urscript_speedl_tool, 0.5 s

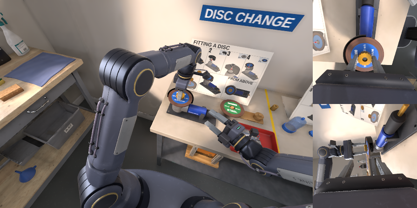R 230 479 311, -57 9 82, 5 100 -8, 70. L 124 492 464, 0 100 0, -38 0 -92, 43. Camera 623, 0 77 63, 100 0 0

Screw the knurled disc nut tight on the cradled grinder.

speedl(in_tool([0.000, 0.000, 0.000, 0.00, 0.00, 0.00]), a=5) # right
rq_move(94) # right
speedl(in_tool([-0.001, 0.000, 0.001, 0.01, 0.00, 2.09]), a=5) # left
rq_move(181) # left
